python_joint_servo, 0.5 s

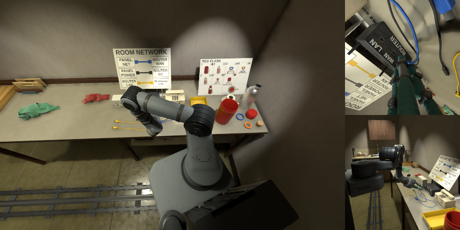R joints 22 -68 82 123 69 -88 136, 608 79 74, 84 -8 -54, -54 5 -84, 18. Torso joints 916. Base. Camera 4 142 896, 50 -21 -84, -39 -92 0
arm.servo_j([0.386, -1.190, 1.423, 2.151, 1.202, -1.539, 2.366])
arm.gripper.move(0.018)
torso.move(0.916)
base.move(0.000, 0.000, 0.000)

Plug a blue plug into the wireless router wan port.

arm.servo_j([0.187, -1.031, 1.456, 1.930, 1.430, -1.295, 2.188])
arm.gripper.move(0.000)
